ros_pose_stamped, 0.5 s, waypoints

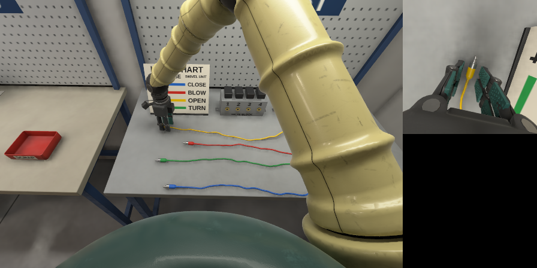R 717 181 874, 0 0 -100, 98 -19 0, 35. Base. Camera 127 1 1523, 63 1 -77, 2 -100 0
pose: {position: {x: 0.7167, y: 0.1813, z: 0.8743}, orientation: {x: -0.771, y: -0.637, z: 0.000, w: 0.001}}
gripper: {position: 0.0349}
base: {forward: 0.0000, left: 0.0000, turn_left: 0.000}

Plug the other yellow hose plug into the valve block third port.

pose: {position: {x: 0.7168, y: 0.1823, z: 0.8681}, orientation: {x: -0.771, y: -0.637, z: -0.001, w: 0.000}}
gripper: {position: 0.0069}
